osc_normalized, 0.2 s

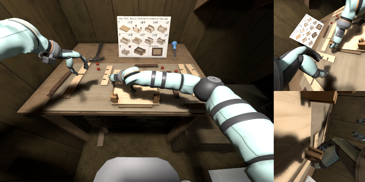R 588 123 67, 79 2 -61, -4 100 -2, 40, tips 12 13 105, 17 65 105, 3 66 105. L 511 269 181, 0 0 -100, -87 50 0, 40, tips 13 -13 104, 18 -66 106, 4 -65 105. Base. Head 1 42. Camera 153 3 464, 64 1 -77, 1 -100 0

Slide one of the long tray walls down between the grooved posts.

[0.003, 0.000, 0.041, 0.000, 0.000, 0.000, 0.01, 0.000, 0.000, 0.000, 0.000, 0.000, 0.000, 0.000, 0.000, 0.000, 0.000, 0.000, 0.000, 0.000, 0.000, 0.000, 0.01, 0.000, 0.000, 0.000, 0.000, 0.000, 0.000, 0.000, 0.000, 0.000, 0.000, 0.000, 0.000, 0.000, 0.000]
